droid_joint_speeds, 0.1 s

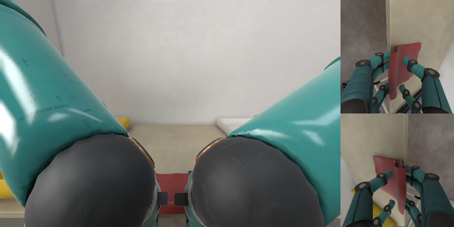R joints 88 36 -102 123 30 -85 -60, 412 -51 27, 60 0 -80, -80 -1 -60, 21, tips 0 -19 145, 12 18 147, -12 18 147. L joints 102 30 -115 123 35 -76 -46, 412 45 30, 60 -1 -80, 80 -1 60, 20, tips 0 19 145, 12 -18 146, -12 -18 147. Torso joints 468. Base. Head 0 14. Camera 201 0 288, 97 0 -25, 0 -100 0

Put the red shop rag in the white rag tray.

[0.00, 0.00, 0.00, 0.00, 0.00, 0.00, 0.00, 0.84, 0.000, 0.016, 0.000, 0.000, -0.018, -0.003, 0.000, -0.019, 0.000, 0.00, -0.01, 0.01, -0.01, 0.00, 0.00, 0.00, 0.85, 0.000, -0.012, -0.001, 0.000, 0.013, 0.005, 0.000, 0.013, 0.005, 0.000, 0.000, 0.000, 0.00, 0.00, 0.00]
